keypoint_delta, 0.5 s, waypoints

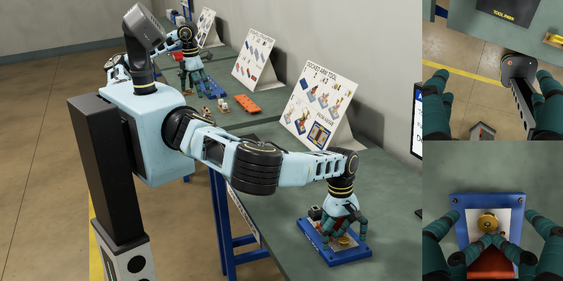R 250 753 1010, 0 100 0, -97 -1 -24, 86, tips 19 -52 131, 19 51 131, -19 5 129, -19 -7 130. L -122 527 1703, 0 100 0, 52 0 -85, 112, tips 19 66 131, 19 -66 131, -19 -66 131, -19 66 131. Base. Camera 807, -5 40 92, 99 12 0

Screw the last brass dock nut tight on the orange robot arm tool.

R505499505506501501497501499t500500500i500500500m500494497r500507496 L499499499501501500501501500 B500500500
